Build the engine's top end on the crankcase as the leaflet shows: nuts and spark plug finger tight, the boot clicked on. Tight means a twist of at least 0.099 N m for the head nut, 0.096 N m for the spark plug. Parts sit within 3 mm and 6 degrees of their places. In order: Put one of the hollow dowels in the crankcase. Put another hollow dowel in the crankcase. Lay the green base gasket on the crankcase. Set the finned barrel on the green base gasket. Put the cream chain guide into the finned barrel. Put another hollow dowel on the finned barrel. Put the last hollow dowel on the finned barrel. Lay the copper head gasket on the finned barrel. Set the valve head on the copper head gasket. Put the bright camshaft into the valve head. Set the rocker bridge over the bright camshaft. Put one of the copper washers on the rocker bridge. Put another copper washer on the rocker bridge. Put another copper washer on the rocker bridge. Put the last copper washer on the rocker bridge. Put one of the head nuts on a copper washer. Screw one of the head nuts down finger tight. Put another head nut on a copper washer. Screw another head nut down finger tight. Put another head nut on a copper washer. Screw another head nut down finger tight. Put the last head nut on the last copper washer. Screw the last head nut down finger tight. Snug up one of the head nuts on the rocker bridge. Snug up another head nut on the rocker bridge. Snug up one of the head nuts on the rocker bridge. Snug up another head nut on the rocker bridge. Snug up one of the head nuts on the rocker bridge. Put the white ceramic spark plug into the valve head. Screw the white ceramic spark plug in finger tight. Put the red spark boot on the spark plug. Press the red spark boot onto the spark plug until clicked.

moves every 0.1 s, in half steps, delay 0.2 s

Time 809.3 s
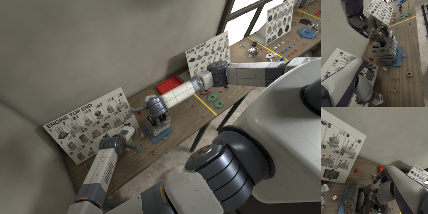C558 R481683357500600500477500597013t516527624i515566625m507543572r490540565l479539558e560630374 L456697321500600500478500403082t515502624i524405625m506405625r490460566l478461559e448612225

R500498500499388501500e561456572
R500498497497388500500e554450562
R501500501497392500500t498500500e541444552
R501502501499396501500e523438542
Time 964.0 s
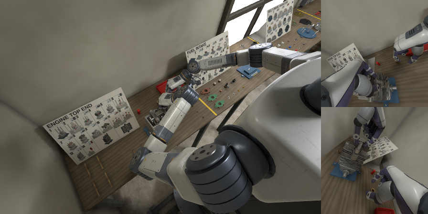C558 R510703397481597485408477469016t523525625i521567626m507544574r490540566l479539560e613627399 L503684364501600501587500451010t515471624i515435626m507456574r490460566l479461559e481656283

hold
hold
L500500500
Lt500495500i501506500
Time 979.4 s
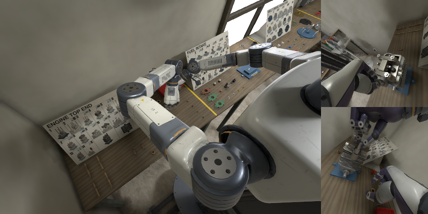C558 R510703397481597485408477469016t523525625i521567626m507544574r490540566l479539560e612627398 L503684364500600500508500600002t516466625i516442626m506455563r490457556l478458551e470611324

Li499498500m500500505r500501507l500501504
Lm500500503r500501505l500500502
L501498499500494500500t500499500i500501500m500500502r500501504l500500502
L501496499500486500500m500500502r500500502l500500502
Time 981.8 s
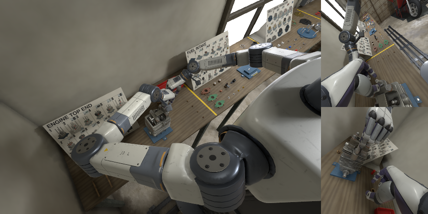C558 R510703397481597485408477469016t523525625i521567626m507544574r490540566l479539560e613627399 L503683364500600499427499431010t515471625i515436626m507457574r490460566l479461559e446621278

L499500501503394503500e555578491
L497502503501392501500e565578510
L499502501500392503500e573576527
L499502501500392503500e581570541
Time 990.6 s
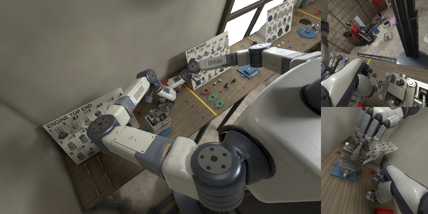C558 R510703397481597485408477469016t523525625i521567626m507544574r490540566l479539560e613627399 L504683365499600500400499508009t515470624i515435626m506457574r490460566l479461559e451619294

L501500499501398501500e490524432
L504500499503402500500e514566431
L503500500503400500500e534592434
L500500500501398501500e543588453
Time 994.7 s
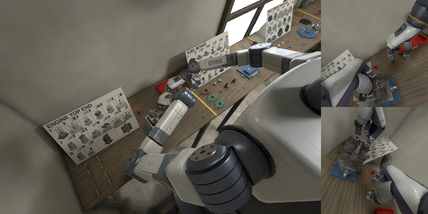C558 R510703397481597485408477469016t523525625i521567626m507544574r490540566l479539560e613627399 L503685364499600500566500425000t516465625i516445626m506456564r490458557l479459552e472653278

L500502500500610497500e424422476
L499502501500608497500
L499502501500608497500
L500500503500602497500e455422532
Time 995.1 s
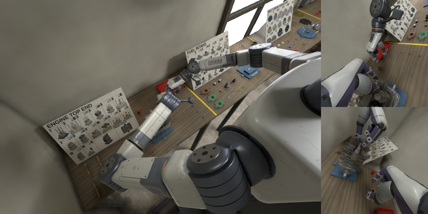C558 R510703397481597485408477469016t523525625i521567626m507544574r490540566l479539560e613627399 L504685364499600499500499400000t516465625i516445626m506455563r490458556l478458551e456640272

L498500504500600497500
L498500504501598499500
L498500504501600499500
L500500503501602499500
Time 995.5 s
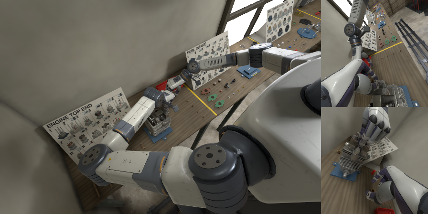C558 R510703397481597485408477468016t523525625i521567626m507544574r490540566l479539560e612627398 L504685364499600499443499418000t516465625i516446626m506455563r490458556l478458551e447625276

L500500503499606499500
L498500504499610499500
L498500504499610499500
L498500504500612500500
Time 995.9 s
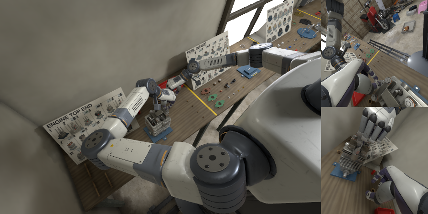C558 R510703397481597486408477468016t523525625i521567626m507544574r490540566l479539560e612627398 L504685364499600501405499469000t517465625i516446626m506455563r490458556l478458551e449622288

L500498503500612500500e550478596
L501498504499612501500t497490497i502509497r499499500e550466596
L500498503499612501500e553466587
L500500503499614501500e553472576
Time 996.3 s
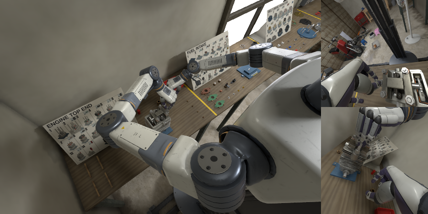C558 R510703397481597486408477468016t523525625i521567626m507544574r490540566l479539560e612627398 L504685363500600501412500548000t518465625i516445626m506455563r490458556l478458551e457621304

L501498501499612501500e550476563
L501498501499604501500e543478550
L501500501499584501500e530482535
L501500501499558501500
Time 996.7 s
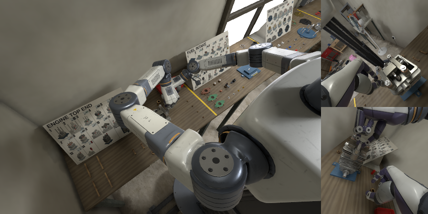C558 R510703397481597485408477468016t523525625i521567626m507544574r490540566l479539560e613627399 L503684363501600500466500594000t517464625i517444626m506455563r490457556l478458551e466615318

L501500501501530501500
hold
hold
Lt498493498i501509497
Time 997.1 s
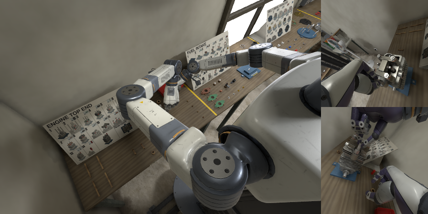C558 R510703397481597485408477469016t523525625i521567626m507544574r490540566l479539560e613627399 L503685363500600500508500600000t517464625i517444626m506455563r490457556l478458551e470613323

Lt499497499i500503499
L504500502t500501500i500499500
Lt500503500i500497500
Lt500505500i500496500
Lt500508500i499491499m500500503r500500503l500501501
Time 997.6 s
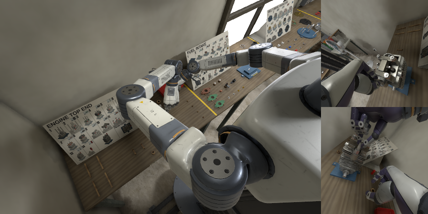C558 R510703397481597485408477469016t523525625i521567626m507544574r490540566l479539560e613627399 L503684363500600500508500600001t516465625i517443626m506455563r490457556l478458551e470613323

Lt499504500i498493499m500501507r500502506l501502505
Li499496499m500503506r500501504l501503505
Li499500500m500501506r500502505l500502505
L499498501500494500500m500499503l500500503
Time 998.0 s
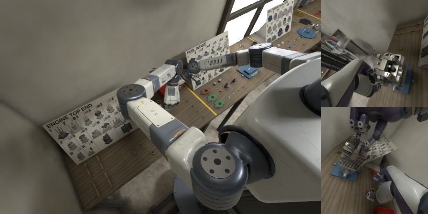C558 R510703397481597485408477469016t523525625i521567626m507544574r490540566l479539560e613627399 L504684364500600500508500600012t516472625i516435626m506455566r490458559l478459552e470613323

L499496501500488500500m500499503r500502503l500500503
L500494500500476500500i500501500m500500502r500500502
L500494500500466500500r500500502
L500494500500456500500m500500502l500500501
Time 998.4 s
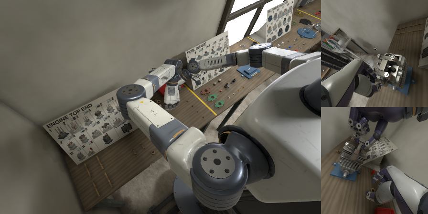C558 R510703397481597485408477469016t523525625i521567626m507544574r490540566l479539560e613627399 L503684364500600500505500600011t515471625i515435626m506456572r490460564l479460558e470613323

L500496500499448499500
L500498500500430500500e475510471
L501500501500412500500e466514458
L500500500500400500500e455516444
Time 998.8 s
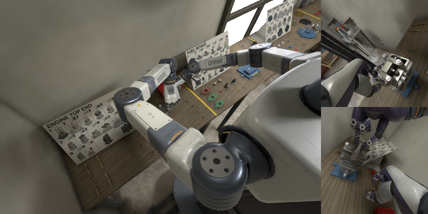C558 R510703397481597485408477469016t523525625i521567626m507544574r490540566l479539560e613627399 L504683364500600500483500599010t515471625i515435626m506456574r490460566l478461559e468614320

L499500499500396497500e448520431
L497500500501396499500e447518424
L499500501501394499500e448516417
L500500500500394500500e452514413
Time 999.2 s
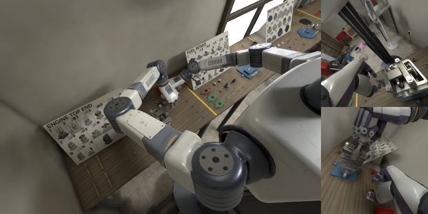C558 R510703397481597485408477469016t523525625i521567626m507544574r490540566l479539560e613627399 L504683364500600500426500567011t515471625i515435626m506456574r490460566l478461560e460617311

L500500500501394499500e455510410
L501500501501394499500e460504411
L501500501503394500500
L500500500501396501500
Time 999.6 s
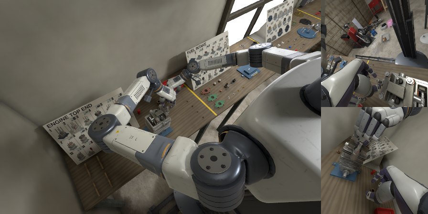C558 R510703397481597485408477469016t523525625i521567626m507544574r490540566l479539560e613627399 L504683364499600499400499504011t515471625i515435626m507456574r490460566l478461560e451620295

L500500500503398500500e486518430
L503500500501400499500e509556431
L504500499501400499500e533588433
L501500499501398501500e545590446
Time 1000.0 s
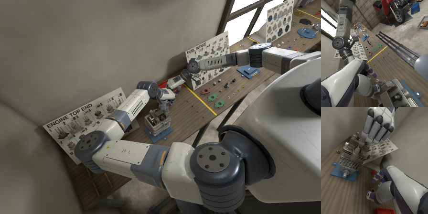C558 R510703397481597485408477469016t523525625i521567626m507544574r490540566l479539560e613627398 L503683364499600499416499446010t515471625i515436626m506456574r490460566l478461560e446620281

L497500500503396503500
L497502500501394501500
L499502501501392501500
L500502500501392501500
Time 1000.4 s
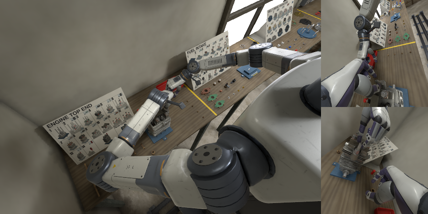C558 R510703397481597486408477469016t523525625i521567626m507544574r490540566l479539560e613627399 L504683364500600499474499404010t515471625i515436626m506456574r490460566l478461560e453635271

L500502500500392503500
L501504499500394503500e589562550
L501504499498394504500e592552559
L501504499498408504500e582538554
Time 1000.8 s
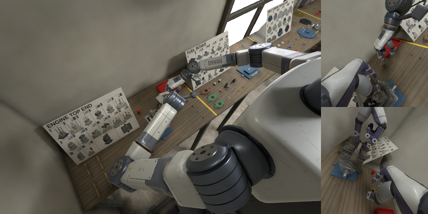C558 R510703397481597485408477469016t523525625i521567626m507544574r490540566l479539560e613627399 L503684364501600500542500409010t515471625i515436626m506456574r490460566l478461560e467650273

L501504499499428501500
L500502500499454501500
hold
hold
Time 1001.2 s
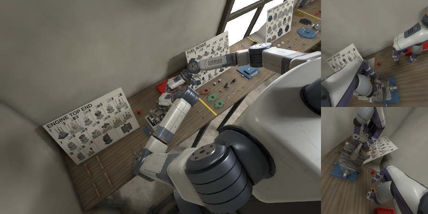C558 R510703397481597485408477469016t523525625i521567626m507544574r490540566l479539560e613627399 L503684364500600501586500450010t515471625i515436626m506456574r490460566l478461560e482657282

hold
Lt500494500i501506500
L500500500
Lt500494500i501506500
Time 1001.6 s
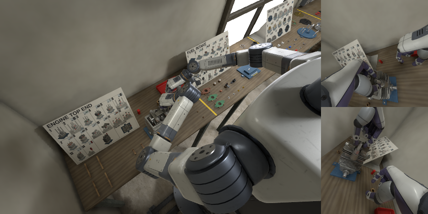C558 R510703397481597485408477469016t523525625i521567626m507544574r490540566l479539560e613627399 L503685364500600500591500458010t515471625i515436626m506456574r490460566l478461560e485658284

Lt499494500i500506500
Lt499499500i500506500
L499502499
Lt500493498i501505498m500500499
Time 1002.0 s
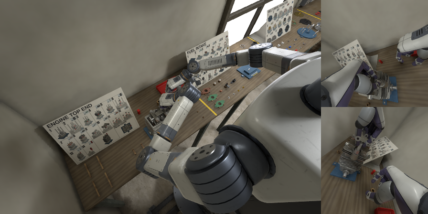C558 R510703397481597485408477469016t523525625i521567626m507544574r490540566l479539560e613627399 L503685364500600500591500458001t515466625i516442626m506456574r490460566l478461560e485658284

Lt501488496i502509496m500500497r500500497l501500497
hold
L500500500m500500497r500500497
Lm500500497r500500497l500500498
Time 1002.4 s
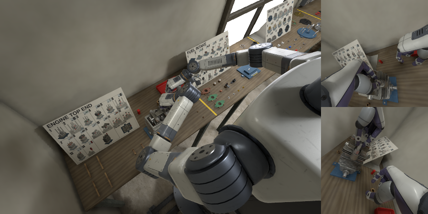C558 R510703397481597485408477469016t523525625i521567626m507544574r490540566l479539560e613627399 L503685364500600500591500458000t515465625i516444626m506456573r490460565l479461559e484658284

Lm500500497l500500498
Lm500500497r500500497l500499498
Lm500500497r500499497l501499498
hold
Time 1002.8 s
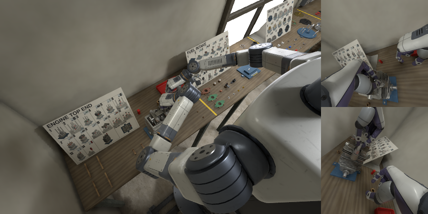C558 R510703397481597485408477469016t523525625i521567626m507544574r490540566l479539560e613627399 L503685364500600500591500458000t515464624i517444626m507456570r490460562l479461556e485658284

Lm500500497r500499497l500499498
hold
Lm500500497r500499498l500500498
L500500500500514500500m500499498l500499499
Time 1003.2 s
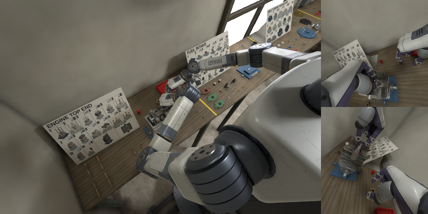C558 R510703397481597485408477469016t523525625i521567626m507544574r490540566l479539560e613627399 L503685364500600500591500458000t515464624i517444626m507456565r490459558l479459553e485658284

L500500500500534500500
L500500500500564500500r500499499
L499500501500588500500e416462453
L499500501500604500500e402446447
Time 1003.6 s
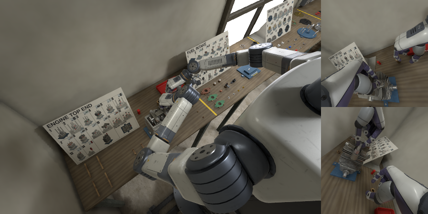C558 R510703397481597485408477469016t523525625i521567626m507544574r490540566l479539560e613627399 L503685364500600500584500446000t515464624i517444626m507455563r490458557l478458551e482658282

L500500500500610500500e402434450
L500500500500612497500
L501500501500612497500
L500500503500612497500
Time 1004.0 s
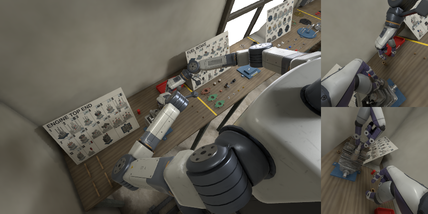C558 R510703397481597485408477469016t523525625i521567626m507544574r490540566l479539560e613627399 L503685364499600500532500405000t516464624i517444626m507455563r490457556l478458551e466649274

L500500503500612497500
L501500501500610497500e446418530
L501500501500604497500e462430544
L500498503500602497500
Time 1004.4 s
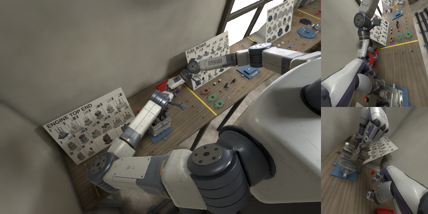C558 R510703397481597486408477469016t523525625i521567626m507544574r490540566l479539560e612627398 L503685364499600499461499408000t516464624i517444626m507455563r490457556l478458551e452635271

L501498504500604497500
L503498503500606497500
L503498500499610499500
L503498500499610499500
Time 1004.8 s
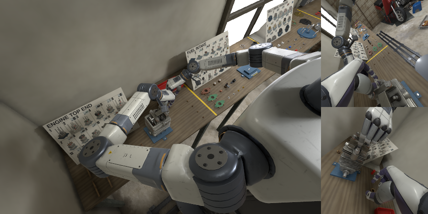C558 R510703397481597485408477468016t523525625i521567626m507544574r490540566l479539560e613627399 L503685364499600500412499453000t516463624i517445625m507455563r490457556l478458551e448624280

L503498500499612499500
L503498500499612499500
L503498500500614500500e547474596
L503498500499612501500e549464592
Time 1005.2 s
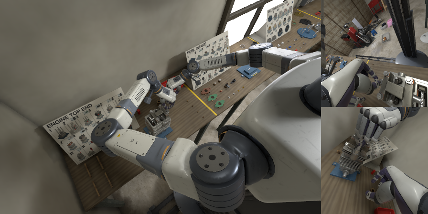C558 R510703397481597485408477469016t523525625i521567626m507544574r490540566l479539560e613627399 L504685364500600500403500522000t517463624i517445625m507455563r490457556l479458551e453624296

L503498500499612501500e550466585
L503498500499612501500e554472573
L503498500499614501500e550476563
L503498500499604501500e543476550
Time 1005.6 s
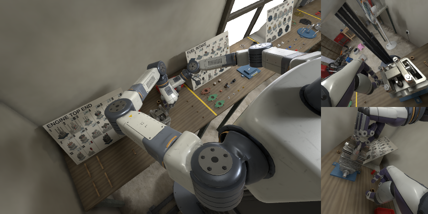C558 R510703397481597485408477469016t523525625i521567626m507544574r490540566l479539560e613627399 L504685364500600501442499581000t517463624i517445625m507455563r490457556l479458551e462618312

L501498501499584501500e529470542
L501498501499558501500t498493498i501509497e519466532
L501498501499530501500e509476519
hold
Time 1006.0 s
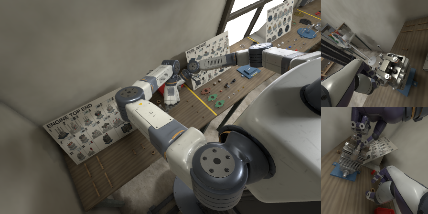C558 R510703397481597485408477468016t523525625i521567626m507544574r490540566l479539560e612627399 L504685364500600501500499600000t517462624i517445625m507455563r490457556l479458551e469614322

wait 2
Lt499496499i501505498
Lt500499500i500501500
Lt500502500i500498500
Lt500504500i500496500
L500500500t499508500i499492500m500501502r500501502l500501502
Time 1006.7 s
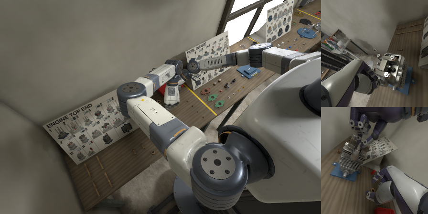C558 R510703397481597485408477469016t523525625i521567626m507544574r490540566l479539560e613627399 L504685364500600500508500600000t517463624i516444626m507455563r490457556l479458551e471611324

Li499493499m500500502r500501505l500502504
Lt499504500i499496500m500501507r500501505l500501504
Lm500501504r500501506l500501505
L500498500500498500500m500500503r500501505l500501504
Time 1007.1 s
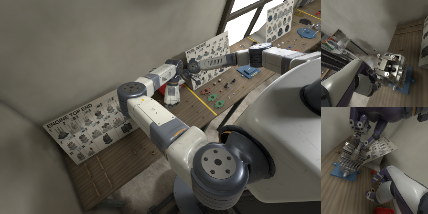C558 R510703397481597485408477469016t523525625i521567626m507544574r490540566l479539560e613627399 L504684364500600500508500600009t516470624i515437626m507456565r490458558l479459553e471611324

L499496499500492500500m500501504r500501504l500501503
L499494499500482500500l500501502
L500494500500470500500r500500501
L500494500500462500500m499500502
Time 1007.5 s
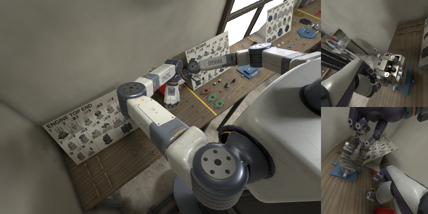C558 R510703397481597485408477469016t523525625i521567626m507544574r490540566l479539560e613627399 L504684364500600500507500600010t515471624i515435626m507456569r490460564l479460558e470611324

L500496503500454500500
L499498501500440500500m500499502e478508477
L500500500500420500500m500499501e465510464
L500500500501404499500e456514448
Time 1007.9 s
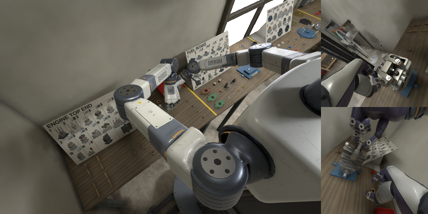C558 R510703397481597485408477469016t523525625i521567626m507544574r490540566l479539560e613627399 L504683364500600500483500599009t515471624i515435626m506457573r490460566l479461560e468612322

L500500500501396499500e449520435
L500500500501394499500e446518427
L500502500501394499500e447516421
L500500500501394499500e447512415
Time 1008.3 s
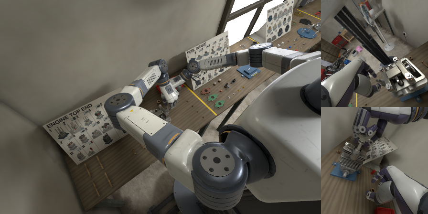C558 R510703397481597485408477469016t523525625i521567626m507544574r490540566l479539560e613627399 L504683364499600500432500573010t515471624i515435626m506457574r490460566l479461560e461615313

L500500500501396499500e452508413
L500500500501394499500e457504414
L500498503501394499500
L499500501501394499500
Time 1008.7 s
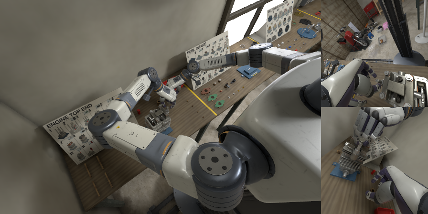C558 R510703397481597485408477469016t523525625i521567626m507544574r490540566l479539560e613627399 L504683364499600500402499521010t515471624i515435626m506457574r490460566l479461560e451617298

L500500500501400501500
L501502499500404500500e492526436
L503500500501404499500e513568432
L501502499501400499500e531592434
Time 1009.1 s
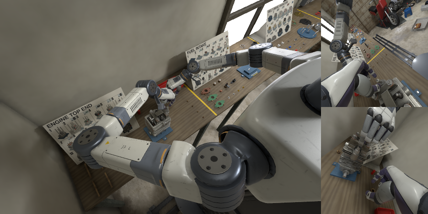C558 R510703397481597485408477469016t523525625i521567626m507544574r490540566l479539560e613627398 L503683364499600499415499447010t515471624i515435626m506457574r490460566l479461560e445616284

L499502499501396501500e541588453
L497502500501392501500
L499502501503392503500
L500502503501392501500
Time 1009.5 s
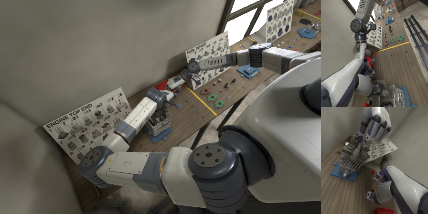C558 R510703397481597485408477469016t523525625i521567626m507544574r490540566l479539560e613627399 L503684364501600499464499407010t515471624i515435626m506457574r490460566l479461560e449630273

L500502503500394503500
L499502501499394501500e581566544
L499504499500394503500e585558554
L500504497500396503500e588550557
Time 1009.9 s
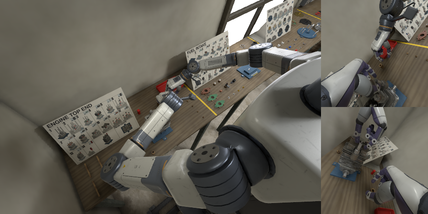C558 R510703397481597485408477469016t523525625i521567626m507544574r490540566l479539560e613627399 L503684364501600500533500406010t515471624i515435626m506457574r490460566l479461560e461644274

L503506497497414503500
L501504499497438503500
L501502499497466503500
L501500499499486501500
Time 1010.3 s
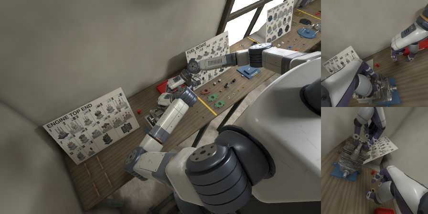C558 R510703397481597485408477469016t523525625i521567626m507544574r490540566l479539560e613627399 L503684364501600501583500445010t515471624i515435626m506457574r490460566l479461560e476654283

hold
hold
Lt499499500i500502500
L500500500t500495500i501506500
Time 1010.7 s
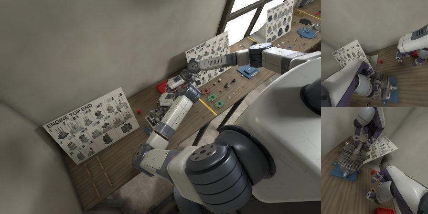C558 R510703397481597485408477469016t523525625i521567626m507544574r490540566l479539560e613627399 L503685364500600500591500458010t515471624i515435626m506457574r490460566l479461560e481656286

Lt500495500i501506500
Lt500495500i501506500
Lt500496500i501506500
Lt500501500i501506500
